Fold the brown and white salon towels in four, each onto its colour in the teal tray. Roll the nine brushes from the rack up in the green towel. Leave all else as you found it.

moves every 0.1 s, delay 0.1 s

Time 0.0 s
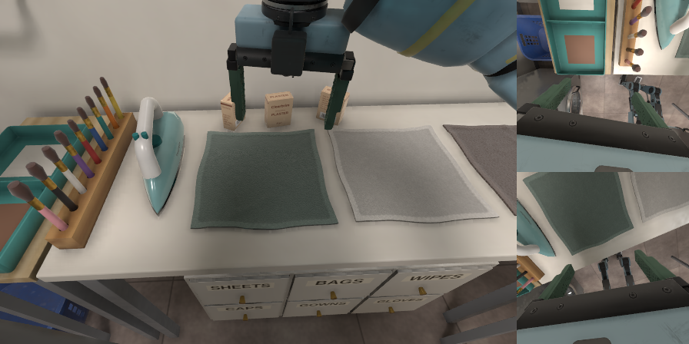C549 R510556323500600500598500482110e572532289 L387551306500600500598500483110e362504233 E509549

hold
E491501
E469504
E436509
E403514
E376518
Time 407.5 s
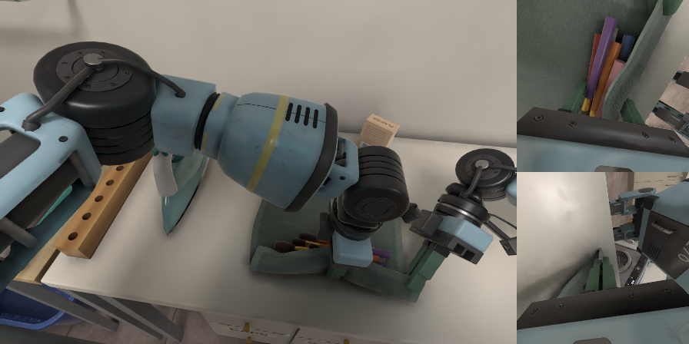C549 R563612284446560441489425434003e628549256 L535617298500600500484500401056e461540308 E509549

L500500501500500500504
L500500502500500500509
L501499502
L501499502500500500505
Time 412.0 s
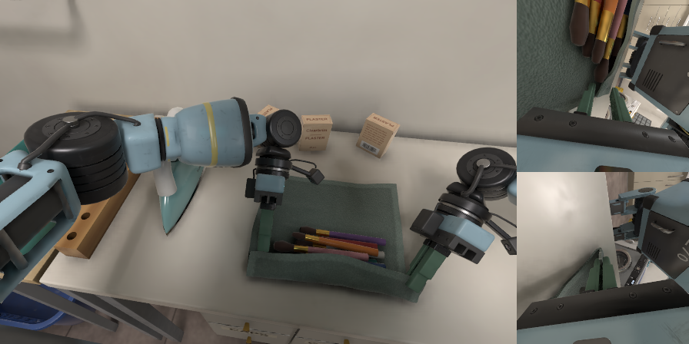C549 R563612284446560441489425434003e628549256 L503612301487561422491420440028e443561311 E509549

L499501490e495498501
L499501490e495499501
L498500491
L498500492500500500493
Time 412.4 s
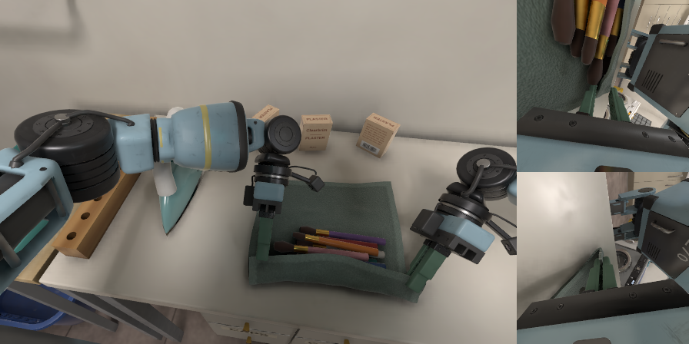C549 R563612284446560440489425434003e629549255 L502612297487561422491420440023e440561311 E509549

L499502495
L501503500500500500493
L501503503
L500503503500500500495
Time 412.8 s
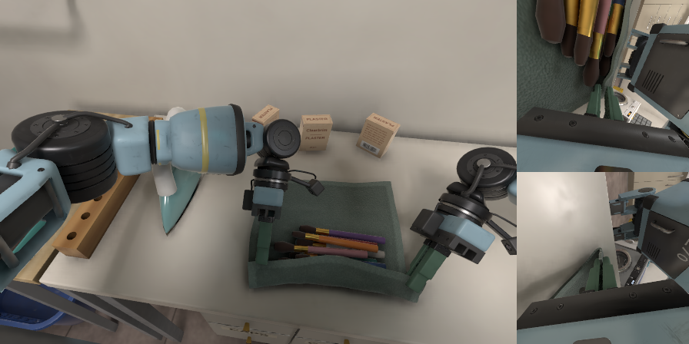C549 R563612284446560441489425434003e629549255 L502613295487561422491421440009e439561311 E509549

L500503502
L501502502
hold
L500501501
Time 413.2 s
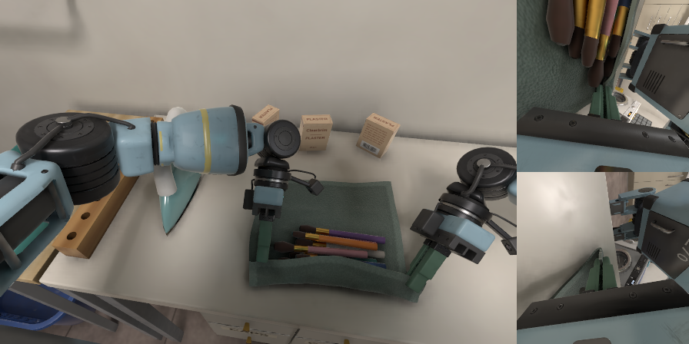C549 R563612284446560441489425434003e629549255 L502614296487561422491421440002e440562311 E509549

hold
L500500500
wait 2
R500499500 L500497500
R500498501501500500500 L500494500502500500500
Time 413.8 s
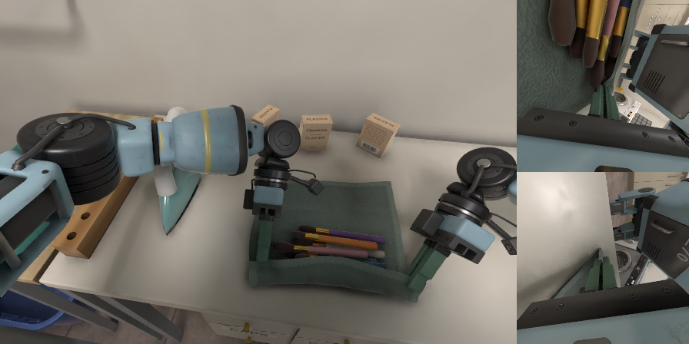C549 R563612284446560441489425434003e629549255 L502614297487561422491421440002e440562311 E509549

R500496501502500500500 L500492500
R500496501502500500500 L500492501502500499500
R500496501 L500492501502500499500
R500496501501500500500 L500492501503500500500
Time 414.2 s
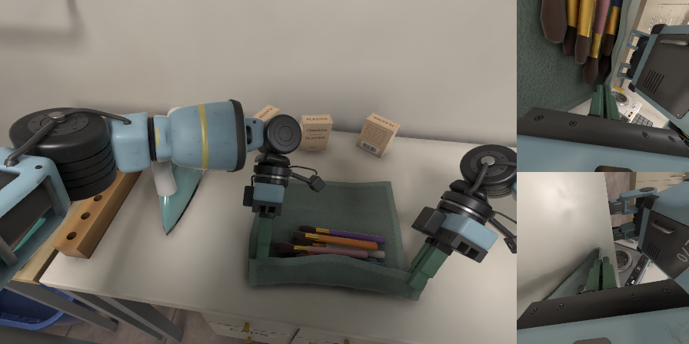C549 R563610284446561442489427433003e629548255 L502611297487563423490422438002e439560311 E509549

R500496501502500499500 L500492501503500500500
R500495501502500499500 L500492501502500499500
R501494502503500500500 L500491502503500499500
R501494504503500500500 L501491502504500499500
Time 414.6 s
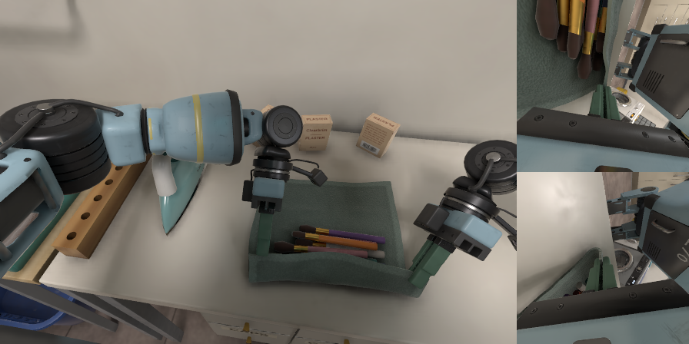C549 R563608284447563443489428431003e629547254 L502607297488566426489425435002e438557312 E509549

R501494504503500500500 L501490502505500499500
R500493504503500499500 L500490503505500500500e498487501
R501493505504500499500 L500490505505500500500e498486501
R501493506504500500500 L501491505505500499500
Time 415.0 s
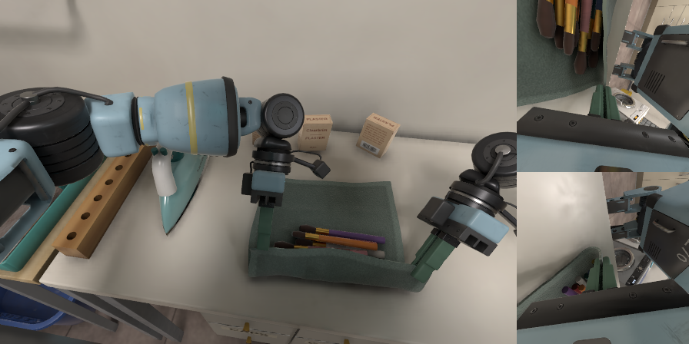C549 R563606286447566446488431428003e630545253 L502603298488571431489430430002e436553312 E509549

R501494506503500500500 L501492505505500499500
R501493506503500499500 L501492505504500499500
R501494506503500499500 L500493505503500499500
R500495506503500500500e499494501 L500494505503500500500
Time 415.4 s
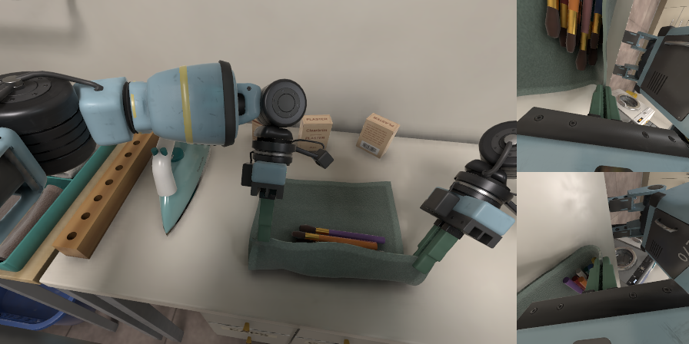C549 R564603289448569449488435425003e630543253 L503600300489576436488435425002e435549312 E509549

R500495506502500500500 L501495505
R501495506502500500500 L502495505501500500500
R501497505502500500500 L501496506502500499500
R501496506 L501496506
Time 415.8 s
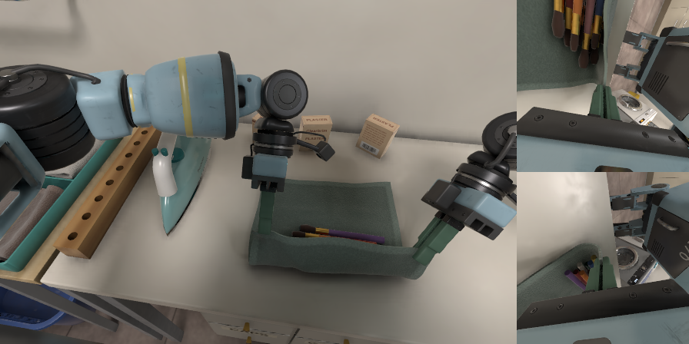C549 R564601291448570452488438423003e630542254 L503598303490578438488437423002e436547313 E509549

R501496506502500499500 L501496507502500500500
R501497506 L501497507
R501498504 L500499504501500500500
R501499502501500500500 L500500501
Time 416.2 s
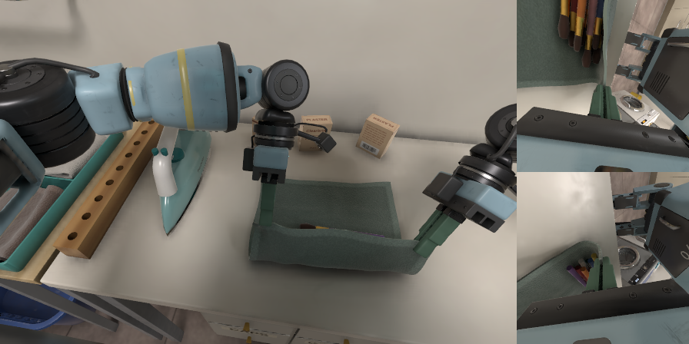C549 R564600294448572453487439422003e629541254 L504596306490579440487439422002e437546313 E509549

R500500500
hold
hold
hold
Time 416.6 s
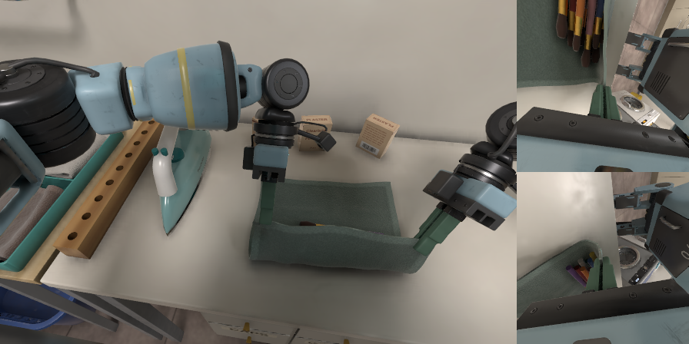C549 R564599294448572454487440421003e629541254 L504596306490579440487439422002e437546313 E509549

hold
hold
R501497505 L500497503
R501494509 L500494506
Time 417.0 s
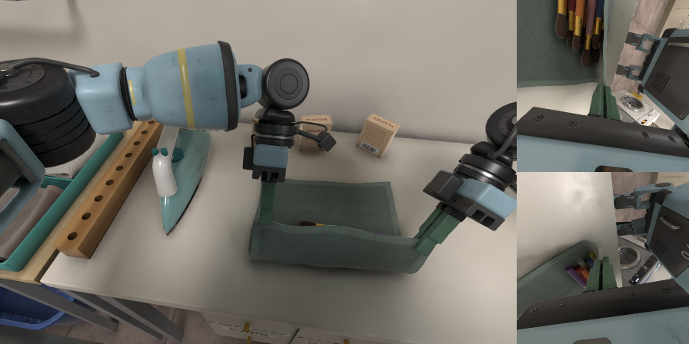C549 R564599294448572454487440421003e629541254 L504596306490579440487439422002e437546313 E509549

R501494511 L501493507
R501495511 L502495507
R502496510 L502497507
R501498510 L501498507
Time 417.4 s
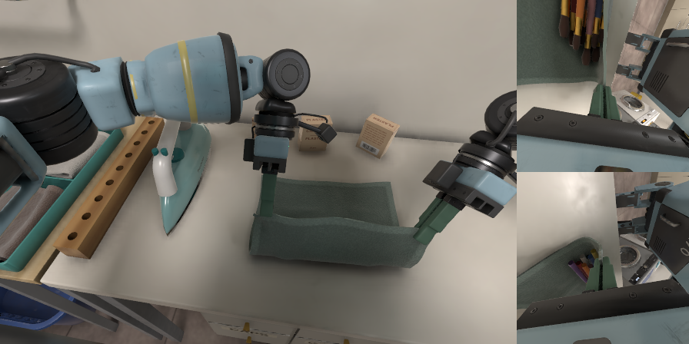C549 R565597298448572454487440421003e628540257 L504594308490579440487439422002e438545313 E509549

R501499510 L501498507
R501499509 L501499508
R502501508499500500500 L501501508
R502502508498500501500 L501502507499500500500
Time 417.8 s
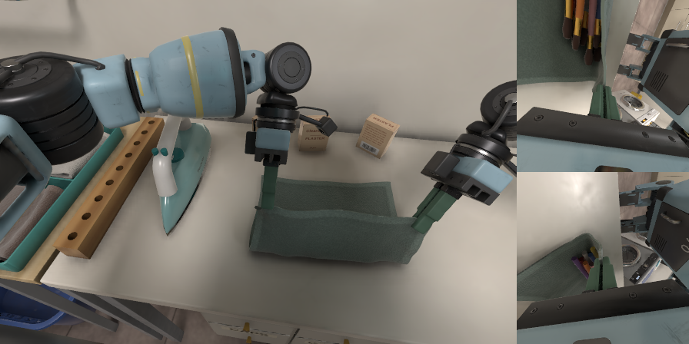C549 R566596302448572454487440421003e626541260 L504593312490579440487439422002e440544312 E509549

R501504507497500501500 L501504507498500500500
R501506507497500500500 L501507508497500501500
R501507507497500500500 L501508508
R501508506497500500500 L502509508498500500500
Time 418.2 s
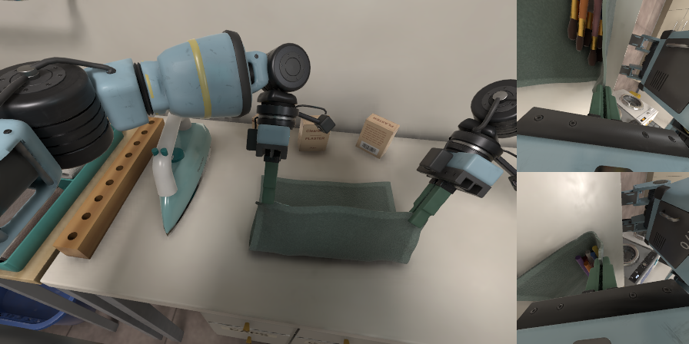C549 R566598306448569451487436424003e623542263 L505595315490577438488437424002e443546312 E509549

R501509506497500500500 L501509508498500500500
R501509506497500501500e491504510 L501510507498500500500
R501509506496500501500 L501510507498500500500
R500509506496500500500 L501511507497500501500
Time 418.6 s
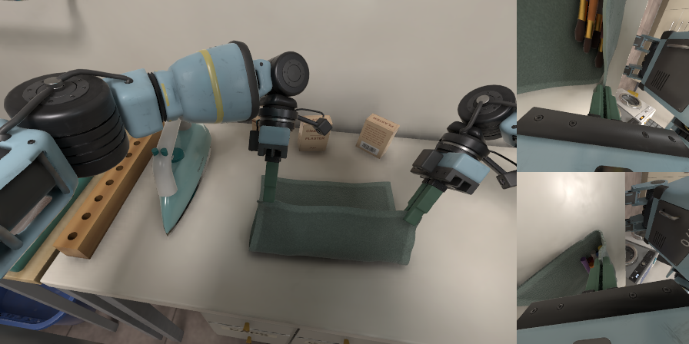C549 R567602308447566447488433427003e619545267 L506599318489575435488434426002e447549312 E509549

R501510505496500500500 L501512506497500501500
R501511505496500501500 L501513506497500501500
R501511504495500501500 L501513505497500501500
R500510503495500501500 L501512504497500500500
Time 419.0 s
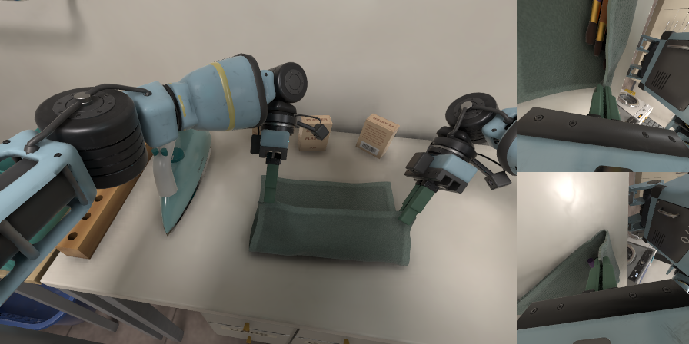C549 R567606311447563443489428431003e615548271 L506604321489572432489431429002e453553310 E509549

R500508502496500500500 L500510502498500500500
R500507501497500500500 L500509501
R500506500498500500500 L500509500
R500507500498500500500 L501508500
